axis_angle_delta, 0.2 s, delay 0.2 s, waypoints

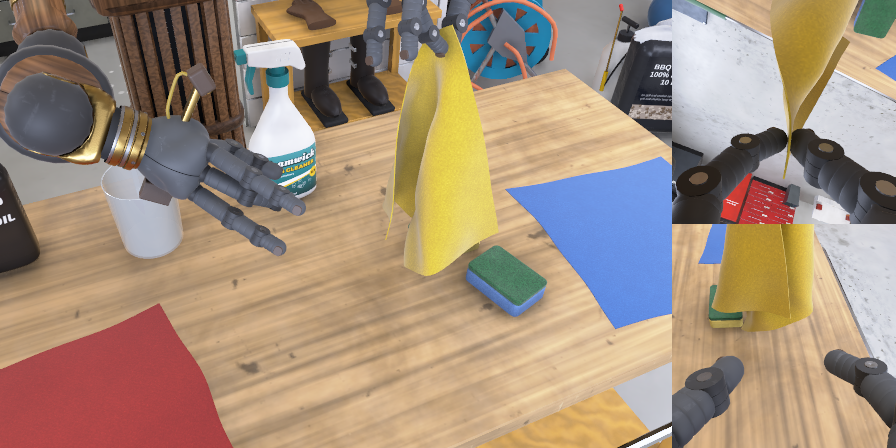R 755 -50 246, 21 85 -48, 97 -12 21, 49, tips 0 -34 145, 23 103 129, 0 33 147, -23 103 129. L 769 134 388, 51 -2 -86, -30 93 -20, 0, tips 0 12 146, 23 -78 145, 0 -6 148, -23 -78 145. Camera 1283 -208 706, -66 29 -69, 40 92 0

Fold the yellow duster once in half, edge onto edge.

right position: 0.3 1.7 -1.5; rotation: 0.55 0.66 -0.52 15.5; gripper: 5.0; thumb: 0.0 0.0 0.0; index: 0.0 -0.1 0.0; middle: 0.0 -0.1 0.0; ring: 0.0 -0.1 0.0
left position: -0.9 1.6 1.4; rotation: 0.85 -0.34 -0.40 11.6; gripper: 0.1; thumb: 0.0 -1.6 -0.7; index: 0.0 -0.1 0.0; middle: 0.0 2.3 -1.2; ring: 0.0 -0.1 0.0
